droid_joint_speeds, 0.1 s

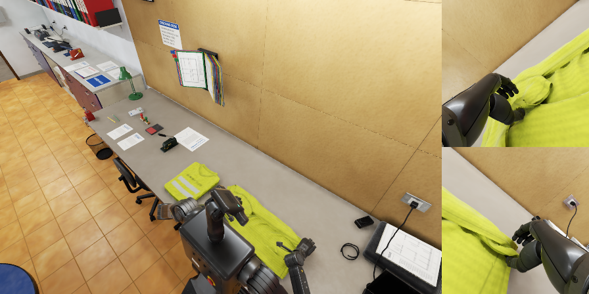R joints 8 47 -36 122 -7 -58 60, 437 -225 33, 33 0 -94, 94 0 33, 40, tips 15 20 125, 21 74 125, 4 74 125, -13 74 122, -27 76 109. L joints -9 46 -28 135 -13 -60 58, 366 220 45, 33 0 -94, -94 0 -33, 39, tips 15 -20 125, 21 -74 125, 4 -74 125, -12 -75 121, -28 -76 109. Torso joints 281. Base. Camera -244 -351 1359, 49 55 -68, 71 -70 -6

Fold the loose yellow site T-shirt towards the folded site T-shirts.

[0.38, 0.16, -0.04, 0.36, 0.65, -0.65, -0.18, 0.59, 0.000, 0.000, 0.000, 0.000, 0.000, 0.000, 0.000, 0.000, 0.000, 0.000, 0.000, 0.000, 0.000, 0.000, 0.000, 0.30, 0.16, 0.09, 0.35, 0.67, -0.58, -0.18, 0.59, 0.000, 0.000, 0.000, 0.000, 0.000, 0.000, 0.000, 0.000, 0.000, 0.000, 0.000, 0.000, 0.000, 0.000, 0.000, 0.003, 0.000, 0.000, 0.00]
